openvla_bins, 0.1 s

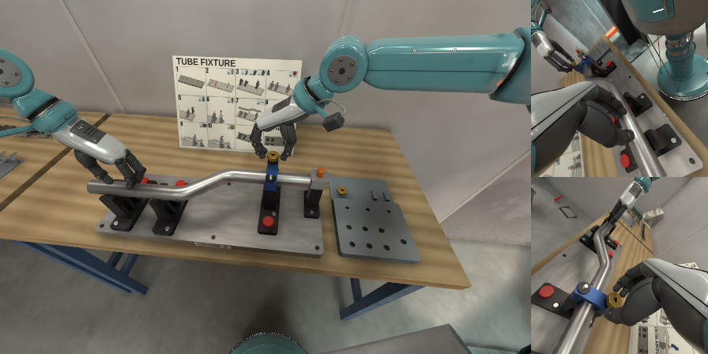R 18 -54 465, 1 67 75, -96 -19 18, 33, tips 15 23 124, 22 71 126, 4 70 125. L -316 8 435, -17 65 74, -99 -13 -11, 30, tips 15 -24 125, 24 -69 126, 6 -69 125. Base. Camera 1338, 0 -67 -74

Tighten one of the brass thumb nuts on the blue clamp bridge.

128 128 128 128 103 99 87 128 128 128 128 128 128 128 128 128 128 128 128 128 128 128 86 128 128 128 128 128 128 128 128 128 128 128 128
